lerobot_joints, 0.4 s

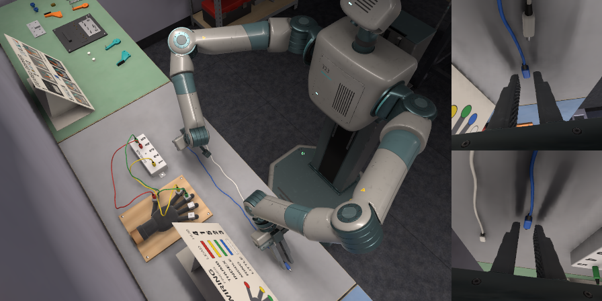R joints 94 35 -123 104 -109 97 -19, 577 -374 831, 1 -64 -77, 100 2 -1, 22. L joints 98 22 -130 102 -98 92 -10, 570 290 831, 0 64 -77, -100 0 0, 22. Torso joints 684. Camera 867 437 2032, -28 -45 -85, -80 59 -5
{"right_j1.pos": 94.0, "right_j2.pos": 35.3, "right_j3.pos": -123.1, "right_j4.pos": 103.8, "right_j5.pos": -108.6, "right_j6.pos": 97.0, "right_j7.pos": -19.1, "right_grip.pos": 17, "left_j1.pos": 98.3, "left_j2.pos": 22.2, "left_j3.pos": -130.0, "left_j4.pos": 102.4, "left_j5.pos": -98.1, "left_j6.pos": 91.7, "left_j7.pos": -9.7, "left_grip.pos": 17, "t1.pos": 683.7}

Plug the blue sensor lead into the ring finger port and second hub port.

{"right_j1.pos": 92.5, "right_j2.pos": 34.8, "right_j3.pos": -123.4, "right_j4.pos": 102.7, "right_j5.pos": -109.6, "right_j6.pos": 96.0, "right_j7.pos": -18.8, "right_grip.pos": 17, "left_j1.pos": 96.1, "left_j2.pos": 22.4, "left_j3.pos": -129.2, "left_j4.pos": 101.5, "left_j5.pos": -99.8, "left_j6.pos": 91.9, "left_j7.pos": -9.5, "left_grip.pos": 17, "t1.pos": 682.2}
